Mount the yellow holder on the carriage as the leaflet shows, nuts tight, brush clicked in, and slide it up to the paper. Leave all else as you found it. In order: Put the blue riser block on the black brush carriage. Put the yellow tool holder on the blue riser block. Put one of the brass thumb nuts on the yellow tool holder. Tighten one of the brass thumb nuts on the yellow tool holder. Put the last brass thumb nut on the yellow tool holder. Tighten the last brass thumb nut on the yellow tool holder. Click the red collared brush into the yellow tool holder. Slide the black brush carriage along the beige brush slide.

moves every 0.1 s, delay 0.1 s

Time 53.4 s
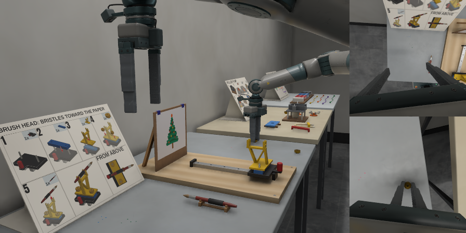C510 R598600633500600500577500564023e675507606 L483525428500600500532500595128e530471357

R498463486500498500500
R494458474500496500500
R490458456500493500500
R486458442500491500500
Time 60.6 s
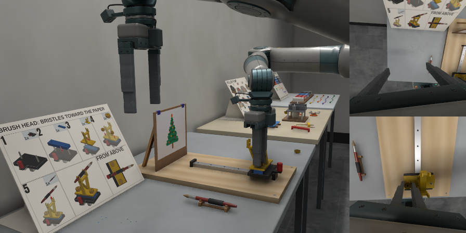C510 R567583496500600500572500569023e590501576 L483525427500600500532500595128e530471357

R501501500500576500500e501508501
R501501500500576500500
R501501500500576500500
R501501500500576500500e500507500
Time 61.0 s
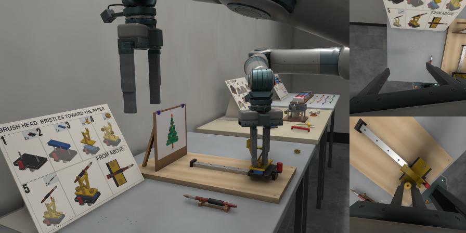C510 R567583496500600500600500495023e591502576 L483525427500600500532500595128e530471357

R501501500500577500500
R501501500500577500500
R501501500500577500500e500506500
R501501500500576500500
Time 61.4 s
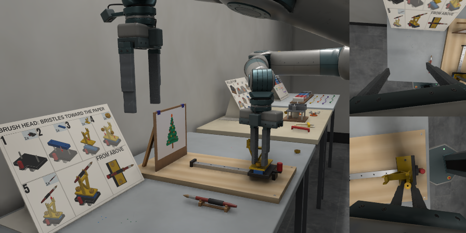C510 R567583496500600500564500423023e591504577 L483525427500600500532500595128e530471357

R501501500500576500500
R501501500500576500500
R501501500500576500500
R501501500500577500500e501508501
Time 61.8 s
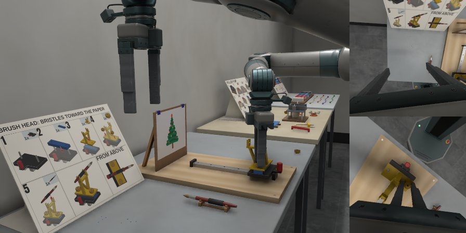C510 R567584496500600500488500401023e591506577 L483525427500600500532500595128e530471357

R501501500500577500500
R501501500500577500500
R501501500500576500500e501507501
R501501500500572500500
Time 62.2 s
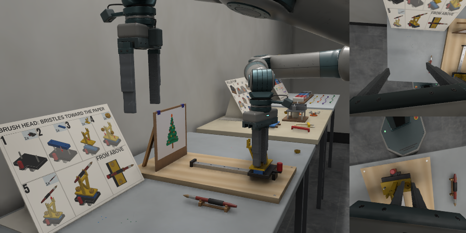C510 R567584496500600500419500441023e591509577 L483525427500600500532500595128e530471357

R501501500500554500500
hold
hold
hold
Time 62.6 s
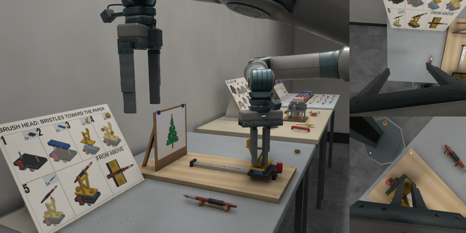C510 R567584496500600500400500492023e591510577 L483525427500600500532500595128e530471357

hold
hold
R501500501502477499510
R501500501504454497507
